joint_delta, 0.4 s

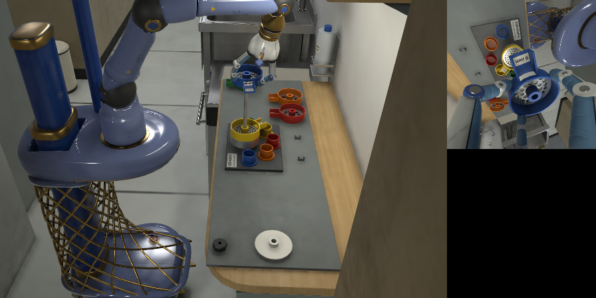R joints 46 30 62 79 -12 95 -125, 475 6 1143, -22 20 -95, -72 62 30, 83, tips 0 -27 146, 53 29 147, -53 31 147. Torso joints 530. Base. Camera 433 -1151 1742, -3 80 -60, 100 4 0

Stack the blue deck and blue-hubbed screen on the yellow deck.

R507515516511478492502485t500506497i488495500m512494500 B500500500
